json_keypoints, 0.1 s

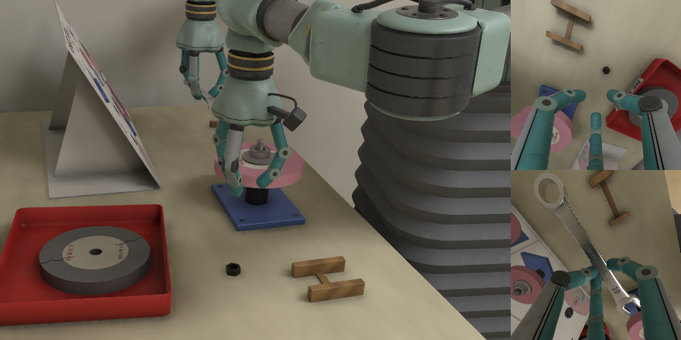R 488 -271 124, 0 0 -100, -64 77 0, 9, tips 0 -5 145, 24 12 146, -5 3 145. L 459 169 132, 0 0 -100, 48 88 0, 37, tips 0 27 146, 22 -13 146, -23 -13 146. Base. Camera 590 954 493, -17 -90 -40, -99 16 6
{"right": {"points": [488.5, -270.6, 243.6, 497.4, -282.5, 123.6, 478.6, -259.8, 123.6], "thumb": [0.0, -5.4, 144.9], "index": [24.4, 12.4, 145.9], "middle": [-4.5, 3.0, 145.4]}, "left": {"points": [459.3, 169.0, 252.3, 472.8, 194.1, 132.2, 445.4, 143.6, 132.3], "thumb": [0.0, 27.3, 146.2], "index": [22.3, -13.0, 146.0], "middle": [-23.4, -13.4, 146.0]}, "base": [0.0, 0.0, 0.000]}

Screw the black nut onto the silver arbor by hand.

{"right": {"points": [488.7, -270.5, 244.0, 499.3, -284.5, 124.0, 476.9, -257.5, 124.0], "thumb": [0.0, 14.8, 131.2], "index": [-5.2, -3.0, 128.2], "middle": [22.2, -13.1, 121.5]}, "left": {"points": [469.5, 201.6, 200.5, 476.2, 223.8, 80.6, 461.2, 180.4, 80.5], "thumb": [0.0, 24.2, 145.1], "index": [17.6, -10.1, 144.4], "middle": [-18.5, -10.6, 144.4]}, "base": [-0.1, 0.1, 0.000]}
